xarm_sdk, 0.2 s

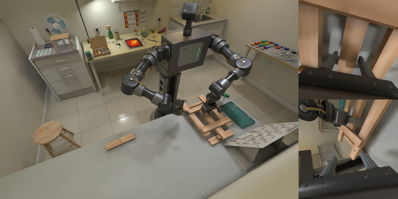R 409 -192 191, -28 77 -57, 50 -39 -77, 70. L 479 -6 67, 1 0 -100, 0 -100 0, 63. Base. Camera 921 -689 975, -64 26 -73, 40 92 -2
right.set_servo_cartesian([408.5, -192.1, 190.5, -126.3, -16.1, 31.5])
right.set_gripper_position(544)
left.set_servo_cartesian([478.5, -6.3, 67.0, -179.8, -0.4, -0.3])
left.set_gripper_position(487)
base.move(0.0, 0.0, 0.0)

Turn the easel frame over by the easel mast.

right.set_servo_cartesian([408.5, -192.0, 190.8, -126.3, -16.1, 31.5])
left.set_servo_cartesian([478.2, -6.2, 66.9, -179.7, -0.5, -0.2])
left.set_gripper_position(529)
